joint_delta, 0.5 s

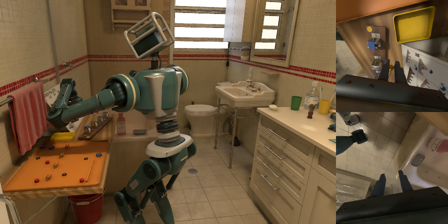R joints 96 54 -96 117 -92 98 -23, 400 -256 142, -2 -20 -98, 100 -9 0, 36. L joints 58 40 -47 99 73 -102 -21, 493 196 131, 8 -19 -98, 92 38 0, 15. Torso joints 356. Base. Camera -778 926 590, 58 -76 -30, -79 -61 2

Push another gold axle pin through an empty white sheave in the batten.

R500498500499500501501500 L499501501501500501499495 B507485452
